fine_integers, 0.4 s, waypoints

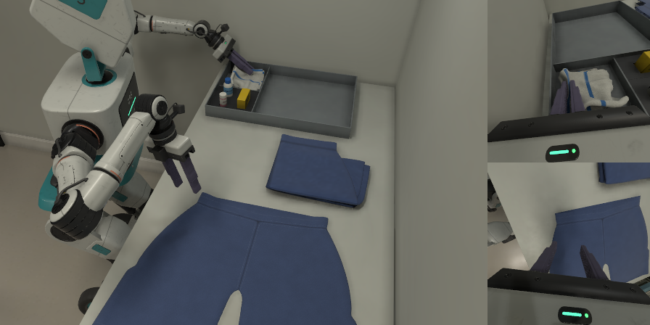R 354 -272 142, 25 -6 -97, 82 -52 25, 59. L 507 505 32, 77 -17 -62, -22 -98 0, 8. Base. Camera 540 -1089 1009, -3 72 -69, 100 4 1
35420,-27207,14220,25833,14281,2916,5948,50678,50536,3181,27274,-3013,13302,843,0,0,0

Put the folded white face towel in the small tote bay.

35419,-27206,14220,25834,14281,2915,5948,50670,50717,3166,27321,-3054,13310,2343,1,1,-1
